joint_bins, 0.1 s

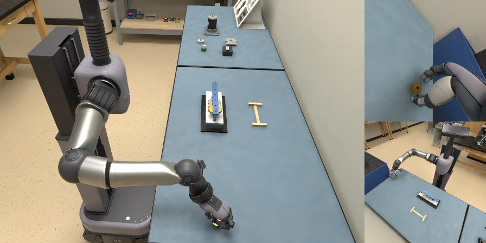R joints 143 89 37 95 70 59 -144, 489 -468 27, 0 0 -100, 91 -42 0, 37, tips 13 14 105, 20 64 106, 6 64 106, -9 33 56. Torso joints 675. Base. Camera 414 -879 770, -5 75 -66, 100 8 0

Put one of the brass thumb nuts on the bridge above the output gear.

127 128 127 128 127 126 129 96 128 132 128 128 123 128 128 124 128 128 128 128 128 128 128 128
